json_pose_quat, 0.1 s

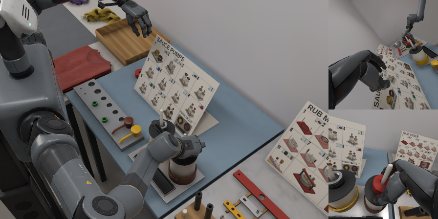R 488 -188 1038, 1 37 -93, 100 -3 0, 70, tips 16 3 123, 27 89 125, 6 90 124, -13 41 66. L 495 315 1204, 18 -32 -93, -46 81 -37, 34, tips 16 -21 124, 26 -72 125, 6 -72 125, -13 -40 66. Base. Camera 195 -784 1967, 23 63 -74, 94 -35 0
{"right": {"position": [0.488, -0.188, 1.038], "rotation": [0.132, -0.704, -0.685, -0.133], "gripper": 0.070, "thumb": [0.016, 0.003, 0.123], "index": [0.027, 0.089, 0.125], "middle": [0.006, 0.090, 0.124], "ring": [-0.013, 0.041, 0.066]}, "left": {"position": [0.495, 0.315, 1.204], "rotation": [0.049, -0.251, 0.949, -0.182], "gripper": 0.034, "thumb": [0.016, -0.021, 0.124], "index": [0.026, -0.072, 0.125], "middle": [0.006, -0.072, 0.125], "ring": [-0.013, -0.040, 0.066]}, "base": [0.000, 0.000, 0.000]}

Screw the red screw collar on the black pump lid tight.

{"right": {"position": [0.489, -0.188, 1.038], "rotation": [0.143, -0.648, -0.738, -0.124], "thumb": [0.017, 0.003, 0.123], "index": [0.028, 0.090, 0.125]}, "left": {"position": [0.496, 0.315, 1.204], "thumb": [0.017, -0.021, 0.124]}}
